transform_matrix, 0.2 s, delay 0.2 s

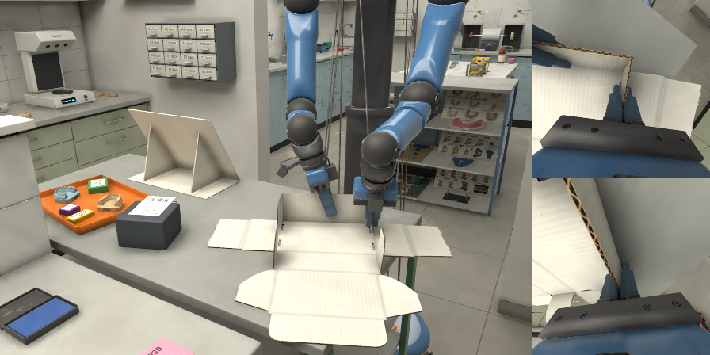R 514 -44 38, -1 34 -94, -99 -14 -4, 8. L 545 61 36, -38 -5 -92, -13 99 0, 6. Base. Camera 1576 103 526, -90 -27 -35, -28 96 -2
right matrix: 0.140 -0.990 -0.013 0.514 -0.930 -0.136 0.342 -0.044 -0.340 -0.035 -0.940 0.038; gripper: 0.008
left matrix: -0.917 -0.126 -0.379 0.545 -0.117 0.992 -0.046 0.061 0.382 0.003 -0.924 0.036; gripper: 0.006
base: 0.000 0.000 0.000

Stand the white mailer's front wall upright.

right matrix: 0.110 -0.993 -0.035 0.516 -0.935 -0.115 0.337 -0.046 -0.338 -0.005 -0.941 0.036; gripper: 0.000
left matrix: -0.925 -0.128 -0.359 0.544 -0.118 0.992 -0.047 0.060 0.362 -0.001 -0.932 0.037; gripper: 0.046
